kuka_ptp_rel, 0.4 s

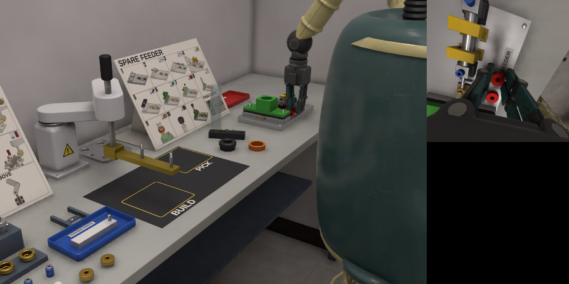R joints 159 39 -26 116 -42 -33 -92, 523 -603 892, 0 0 -100, -100 3 0, 25. Torso joints 605. Base. Camera -132 960 1449, 50 -78 -38, -84 -54 0

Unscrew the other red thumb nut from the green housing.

PTP_REL {A1 0.08, A2 0.01, A3 -0.04, A4 0.05, A5 0.02, A6 -0.03, A7 -0.03}
GRIP(37.9)
